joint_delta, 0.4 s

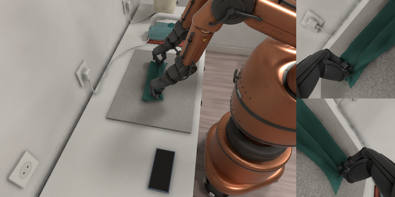R joints -21 71 -31 97 -20 -21 26, 566 -111 29, 0 0 -100, 99 13 0, 0, tips 12 30 103, 18 36 103, 3 36 104, -11 38 102. L joints -13 67 -12 104 36 -29 -26, 533 89 27, 0 0 -100, -99 -12 0, 0, tips 12 -32 105, 18 -39 104, 4 -38 105, -11 -38 102. Torso joints 195. Camera 416 685 730, 17 -61 -77, -97 -22 -3

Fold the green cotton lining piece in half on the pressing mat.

R497500497510504492498501t501497500i500514502m500516502r499515501 L501500502505496494503500t501502498i500488501m499482502r498482502
